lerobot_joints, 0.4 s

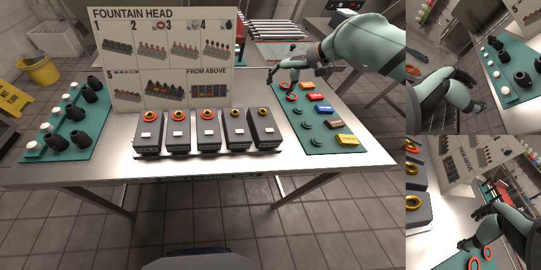R joints 89 78 -63 87 118 -66 11, 640 -283 93, 0 0 -100, 81 59 0, 59, tips 13 3 105, 18 75 106, 3 75 105. L joints 104 125 -84 118 106 -68 56, 462 482 142, 0 0 -100, -96 -26 0, 42, tips 12 -12 104, 18 -67 105, 4 -67 105. Torso joints 130. Base. Head -3 37. Camera 226 -5 404, 59 -5 -81, -6 -100 2
{"right_j1.pos": 88.9, "right_j2.pos": 77.8, "right_j3.pos": -63.2, "right_j4.pos": 87.1, "right_j5.pos": 117.8, "right_j6.pos": -66.0, "right_j7.pos": 11.2, "right_grip.pos": 73, "right_thumb_x.pos": 12.6, "right_thumb_y.pos": 3.2, "right_thumb_z.pos": 104.8, "right_index_x.pos": 17.7, "right_index_y.pos": 74.7, "right_index_z.pos": 105.8, "right_middle_x.pos": 3.1, "right_middle_y.pos": 75.1, "right_middle_z.pos": 105.2, "left_j1.pos": 103.9, "left_j2.pos": 125.2, "left_j3.pos": -84.0, "left_j4.pos": 118.3, "left_j5.pos": 105.6, "left_j6.pos": -67.7, "left_j7.pos": 55.8, "left_grip.pos": 52, "left_thumb_x.pos": 12.3, "left_thumb_y.pos": -12.2, "left_thumb_z.pos": 104.0, "left_index_x.pos": 17.7, "left_index_y.pos": -66.9, "left_index_z.pos": 105.2, "left_middle_x.pos": 3.5, "left_middle_y.pos": -67.1, "left_middle_z.pos": 104.8, "t1.pos": 129.8, "forward.pos": 0.0, "left.pos": 0.0, "turn_left.pos": 0.0, "pan.pos": -3.4, "tilt.pos": 37.1}

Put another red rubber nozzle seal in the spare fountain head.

{"right_j1.pos": 85.2, "right_j2.pos": 75.7, "right_j3.pos": -60.1, "right_j4.pos": 69.2, "right_j5.pos": 126.6, "right_j6.pos": -70.2, "right_j7.pos": -6.9, "right_grip.pos": 73, "right_thumb_x.pos": 12.7, "right_thumb_y.pos": 4.2, "right_thumb_z.pos": 104.8, "right_index_x.pos": 17.7, "right_index_y.pos": 74.5, "right_index_z.pos": 105.8, "right_middle_x.pos": 3.1, "right_middle_y.pos": 75.3, "right_middle_z.pos": 105.2, "left_j1.pos": 103.8, "left_j2.pos": 125.1, "left_j3.pos": -84.0, "left_j4.pos": 118.3, "left_j5.pos": 105.5, "left_j6.pos": -67.7, "left_j7.pos": 55.9, "left_grip.pos": 52, "left_thumb_x.pos": 12.2, "left_thumb_y.pos": -11.9, "left_thumb_z.pos": 104.0, "left_index_x.pos": 17.7, "left_index_y.pos": -67.1, "left_index_z.pos": 105.2, "left_middle_x.pos": 3.5, "left_middle_y.pos": -67.1, "left_middle_z.pos": 104.8, "t1.pos": 130.1, "forward.pos": 0.0, "left.pos": 0.0, "turn_left.pos": 0.0, "pan.pos": -3.4, "tilt.pos": 37.1}
